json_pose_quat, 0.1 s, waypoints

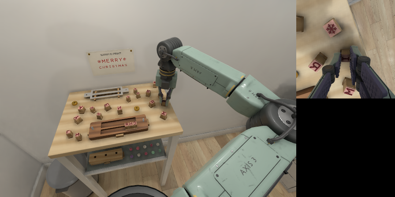R 674 -179 38, 0 0 -100, -38 -93 0, 15. Base. Camera 237 -16 476, 72 -14 -68, -19 -98 0
{"arm": {"position": [0.674, -0.179, 0.038], "rotation": [0.002, 0.981, -0.192, -0.002], "gripper": 0.015}, "base": [0.000, 0.000, 0.000]}

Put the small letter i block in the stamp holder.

{"arm": {"position": [0.673, -0.177, 0.057], "rotation": [0.000, 0.982, -0.189, 0.003], "gripper": 0.013}, "base": [0.000, -0.001, 0.001]}
